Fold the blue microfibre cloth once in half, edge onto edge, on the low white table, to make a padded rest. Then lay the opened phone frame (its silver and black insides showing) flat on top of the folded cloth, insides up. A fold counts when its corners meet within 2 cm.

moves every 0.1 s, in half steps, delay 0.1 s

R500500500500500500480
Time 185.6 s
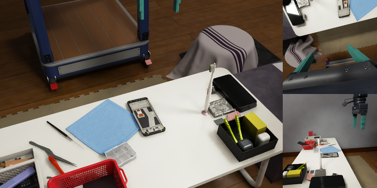C542 R512620476500600500408500460110e491440502

R496512489
R492528472
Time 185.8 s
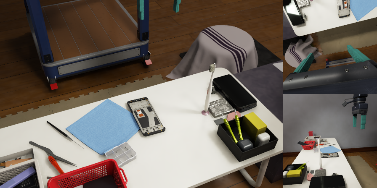C542 R512620476500600500408500460110e491440502

R485554451500502500500
R480574434
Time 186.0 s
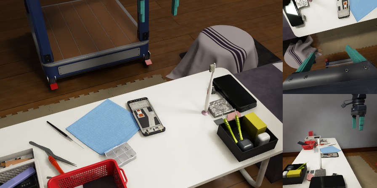C542 R511622474500600500408500460091e490442501

R478588422500502500500
R474592415500502500500
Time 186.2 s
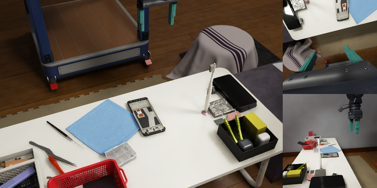C542 R509629468500600500408500461090e489448497

R476594415
R474594415498502500500
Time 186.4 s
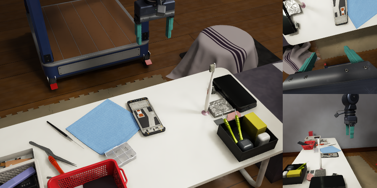C542 R507637461500600500408500461090e487456492

R474594415498502500500
R473592413498504500500
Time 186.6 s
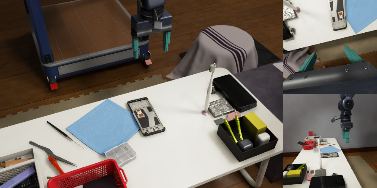C542 R505645454500600500408500462090e484465487

R473590411
R473588409
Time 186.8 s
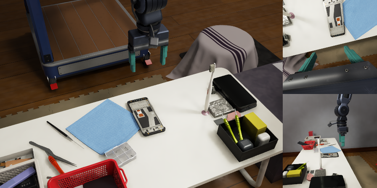C542 R503653447500600500407500463090e482473483

R474578417500502498500
R478562432
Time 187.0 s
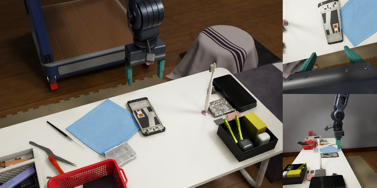C542 R501660439499600500407500463090e479482480

R485540453
R494520475498502500500
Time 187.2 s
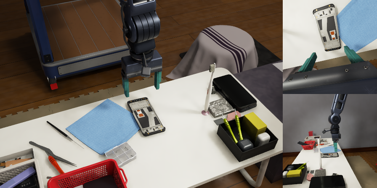C542 R499665434500600501407500464090e475490477

hold
hold
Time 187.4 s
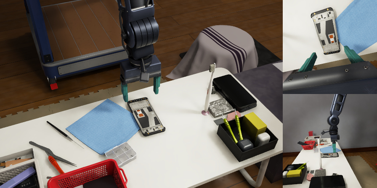C542 R498667431500600500407500464090e473493476

hold
R495524505500498500500
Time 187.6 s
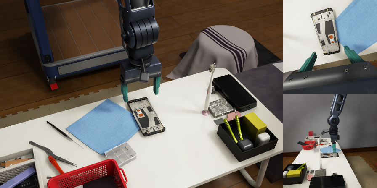C542 R498667431500600500407500464090e473494476

R490548511500494500500
R490562511
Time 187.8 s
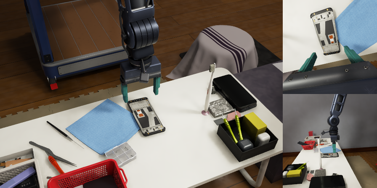C542 R498668432500600500407500464090e473494476

R495552505
R498538502
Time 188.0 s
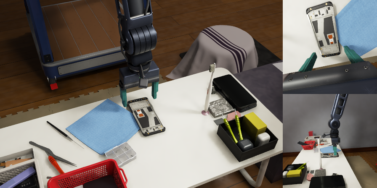C542 R497674433500600500407500462090e473499476

R500524500
hold
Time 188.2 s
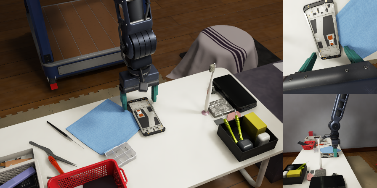C542 R497677433500600500408500462090e473503476

R500504500
hold
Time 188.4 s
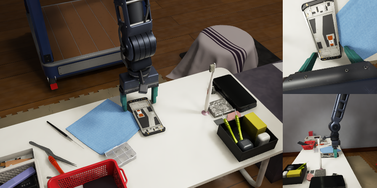C542 R497678433500600500408500462090e473504476

hold
R500500500500500500470
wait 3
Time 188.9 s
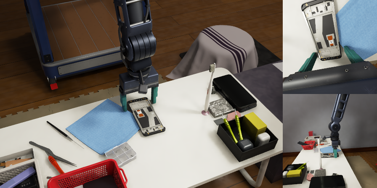C542 R497678433500600500408500462090e473504476

hold
hold
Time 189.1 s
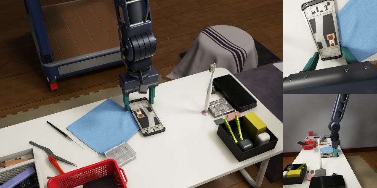C542 R497678433500600500408500462073e473504476

R500494500
R500484500
R504472501
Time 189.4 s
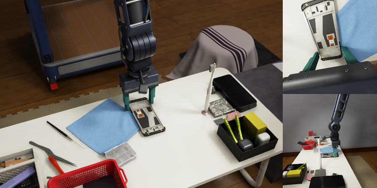C542 R497678433500600500408500462072e473504476

R508464503
R509466505
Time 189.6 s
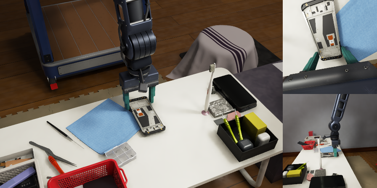C542 R497676433500600500408500462072e473502476

R507478505
hold
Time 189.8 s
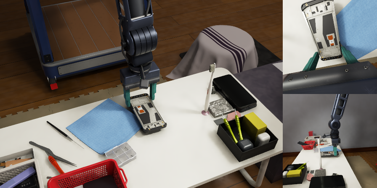C542 R498673433500600500408500462072e474499476

hold
hold
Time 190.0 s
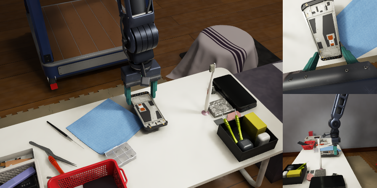C542 R498672433500600500408500462072e474498476

R523498510
R544500519
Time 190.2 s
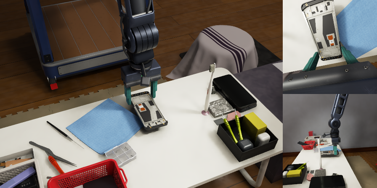C542 R498672433500600500408500462072e474498476

R557510525
R551520522
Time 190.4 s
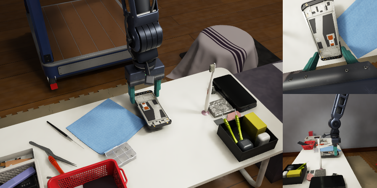C542 R502672435500600500408500462072e476498477

R534528515
R521530507
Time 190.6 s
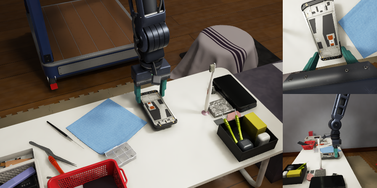C542 R506674437500600500408500462072e480500479

R507526505
R502520500
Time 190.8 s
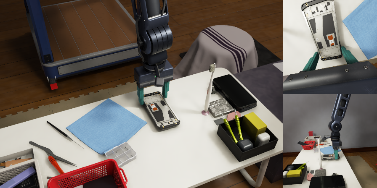C542 R508677438500600500408500462072e481503480

hold
R500504500
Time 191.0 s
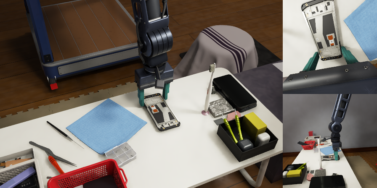C542 R508678438500600500408500462072e481505481

hold
hold
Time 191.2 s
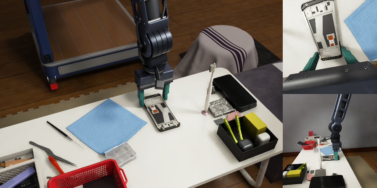C542 R508678438500600500408500462072e481505480

R500502502500500500513
hold
hold
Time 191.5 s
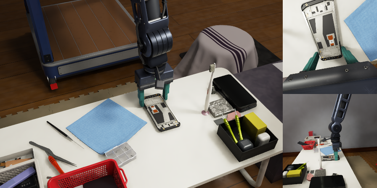C542 R508678438500600500408500462072e481505481

hold
hold
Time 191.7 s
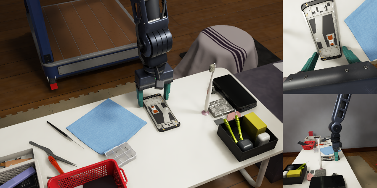C542 R508678438500600500408500462086e481505480

hold
R500488500
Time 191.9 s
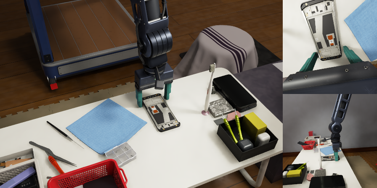C542 R508679438500600500408500462085e481505481

R500470500
R497448493500508500500
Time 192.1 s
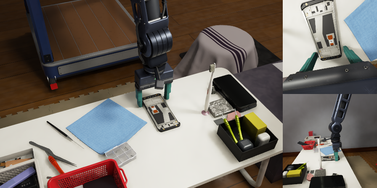C542 R508678438500600500408500462085e481505481

R493434483500522500500
R485432467500536500500
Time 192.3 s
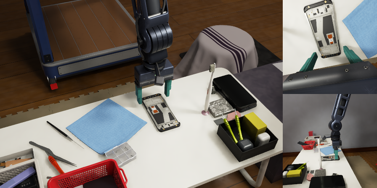C542 R508673437500600500407500464085e481501480

R475440450500542500500
R475458452500536500500
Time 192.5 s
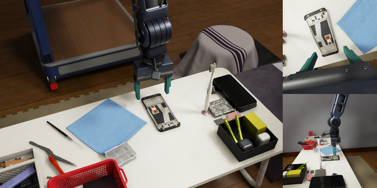C542 R507668435500600500403500474085e481496480

R483476465500524500500
R494492487
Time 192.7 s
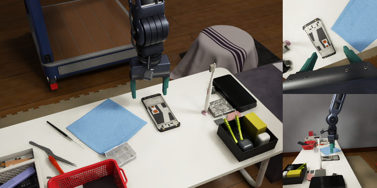C542 R504664430500600500401500485085e479493479

hold
hold
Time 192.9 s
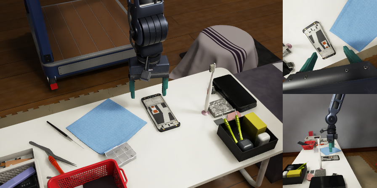C542 R504664429500600500401500488085e479493479

hold
R489498478500514500460
R478496456500530500460
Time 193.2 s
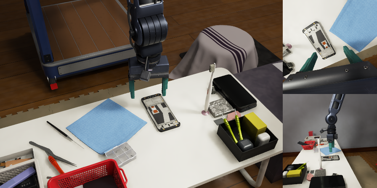C542 R504664429500600500401500488085e479493479

R467494436500544500460
R464496432500546500500
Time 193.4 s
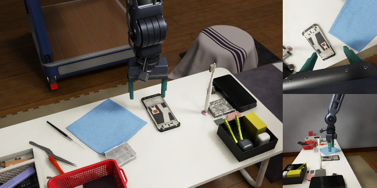C542 R503663427500600500400500494085e478493478

R464496430500548500460
R466498430500548500463
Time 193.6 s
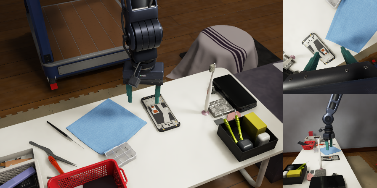C542 R499663421500600500400500508059e476495477

R466502432500548500500
R466506432500548500500
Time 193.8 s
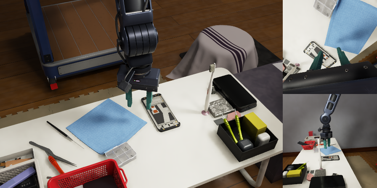C542 R497663415500600500402500522045e474497476

R466510432500546500500
R468512432500546500500
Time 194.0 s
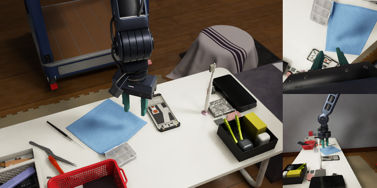C542 R494663409500600500406500535029e473500476

R470514443500546500500
R477512452498546500500
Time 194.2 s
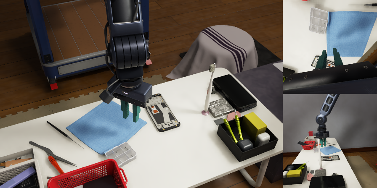C542 R491664404500600501412500547022e471505475

R484508471498532500500
hold
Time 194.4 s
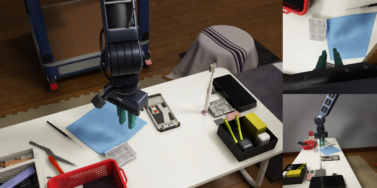C542 R488665399500600500419500559022e470509475

hold
hold
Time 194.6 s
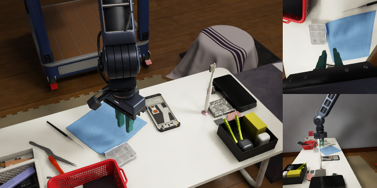C542 R488666398500600500424500565022e470510475

R500500500
hold
R500514502
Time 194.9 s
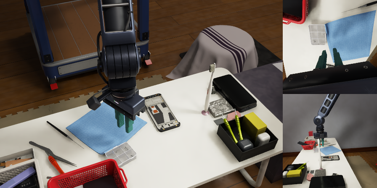C542 R488666397500600500424500565022e470510475

R501540504500502500500
R501558506
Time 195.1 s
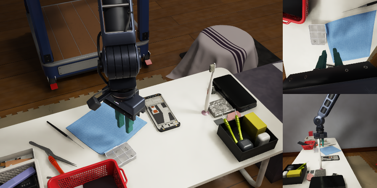C542 R488667398500600500424500565022e470510475

R501560504
R500550502
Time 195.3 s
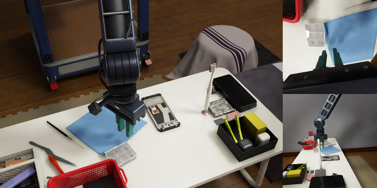C542 R488672398500600500424500565022e469515475

R500538500500500500500
R500526500
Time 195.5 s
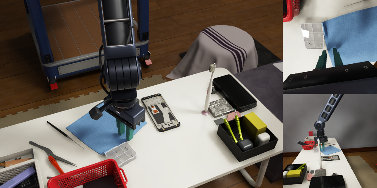C542 R488677398500600500424500565022e469520476

R500514500
hold
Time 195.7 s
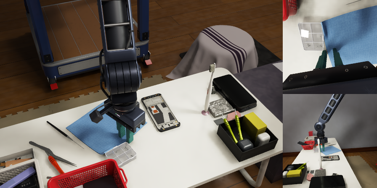C542 R488679398500600500424500565022e468524476

hold
hold
R500506500
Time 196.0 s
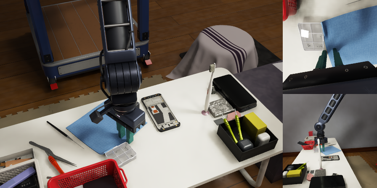C542 R488679398500600500424500565022e468524477

R500508500
hold
hold
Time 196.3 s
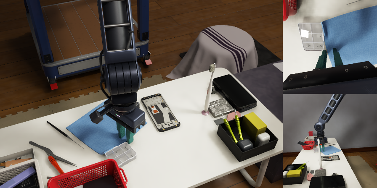C542 R488679398500600500424500565022e468524477

R500506502500500500478
R500504502
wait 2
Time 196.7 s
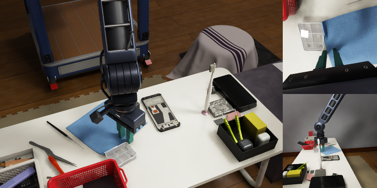C542 R488679398500600500424500565022e468524477

hold
hold
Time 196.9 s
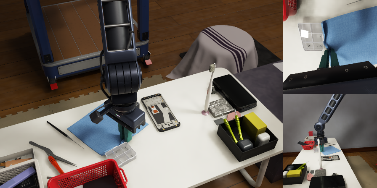C542 R488679398500600500424500565004e468524477

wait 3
R500500500490500488500
R500496500481500477500
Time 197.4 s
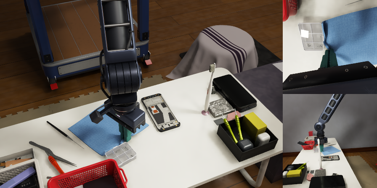C542 R488678398500600500424500565004e468524477

R498492502473500468500
R498494502471500465500
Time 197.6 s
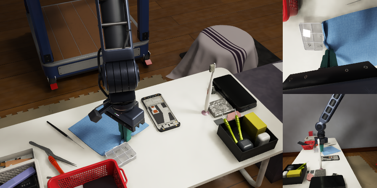C542 R488678398505600496424506565003e466520475

R500492502471500465500
R502492502471500465500
